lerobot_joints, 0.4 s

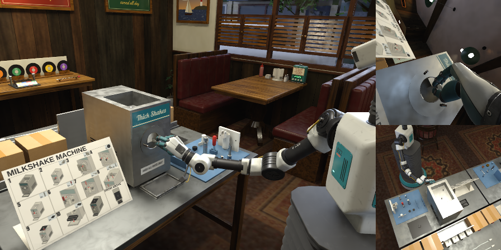R joints 24 30 63 -141 -28 132, 659 -451 213, 77 -63 -10, 41 36 84, 5, tips 16 36 124, 24 52 125, 6 61 125, -10 43 56, -22 42 51. Torso joints 336. Base. Camera 490 689 759, 3 -93 -36, -100 -4 3
{"j1.pos": 23.9, "j2.pos": 30.4, "j3.pos": 63.4, "j4.pos": -140.9, "j5.pos": -27.5, "j6.pos": 131.7, "grip.pos": 6, "thumb_x.pos": 15.8, "thumb_y.pos": 36.0, "thumb_z.pos": 124.0, "index_x.pos": 24.0, "index_y.pos": 51.6, "index_z.pos": 124.8, "middle_x.pos": 6.0, "middle_y.pos": 61.1, "middle_z.pos": 125.2, "ring_x.pos": -10.0, "ring_y.pos": 42.7, "ring_z.pos": 55.8, "little_x.pos": -22.0, "little_y.pos": 42.2, "little_z.pos": 50.7, "t1.pos": 336.2, "forward.pos": 0.0, "left.pos": 0.0, "turn_left.pos": 0.0}

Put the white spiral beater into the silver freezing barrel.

{"j1.pos": 25.3, "j2.pos": 31.0, "j3.pos": 61.8, "j4.pos": -143.9, "j5.pos": -26.8, "j6.pos": 133.5, "grip.pos": 0, "thumb_x.pos": 17.8, "thumb_y.pos": 61.3, "thumb_z.pos": 113.0, "index_x.pos": 21.2, "index_y.pos": 43.0, "index_z.pos": 120.9, "middle_x.pos": 5.4, "middle_y.pos": 44.9, "middle_z.pos": 118.0, "ring_x.pos": -10.5, "ring_y.pos": 42.2, "ring_z.pos": 56.5, "little_x.pos": -21.7, "little_y.pos": 42.2, "little_z.pos": 50.5, "t1.pos": 336.3, "forward.pos": 0.1, "left.pos": -0.1, "turn_left.pos": 0.0}
